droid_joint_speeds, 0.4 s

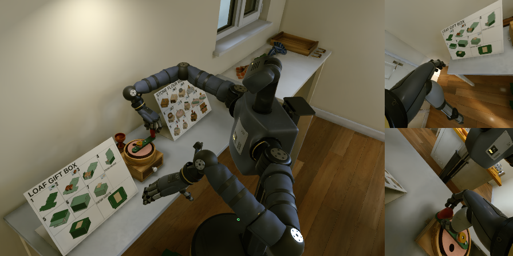R joints 96 51 -103 82 126 -102 -121, 470 -295 987, 0 0 -100, -89 46 0, 36, tips 15 22 124, 24 72 125, 6 72 125, -10 40 66, -21 39 60. L joints 99 76 -73 126 83 -82 41, 455 284 1138, 0 0 -100, -98 18 0, 96, tips 15 28 114, 21 -121 114, 4 -122 115, -13 -122 112, -29 -118 91. Torso joints 700. Base. Camera 545 941 1954, -18 -77 -61, -98 17 7

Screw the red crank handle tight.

[-0.02, -0.10, 0.03, -0.02, -0.14, -0.18, -0.34, 0.91, 0.001, 0.029, -0.002, -0.001, -0.024, -0.001, 0.000, -0.022, -0.002, 0.000, 0.000, 0.000, 0.000, 0.000, 0.000, 0.00, -0.01, 0.00, 0.00, 0.00, 0.00, 0.00, 0.00, 0.000, 0.000, 0.000, 0.000, 0.000, 0.000, 0.000, 0.000, 0.000, 0.000, 0.000, 0.000, 0.000, 0.000, 0.000, 0.000, 0.000, 0.000, 0.000]
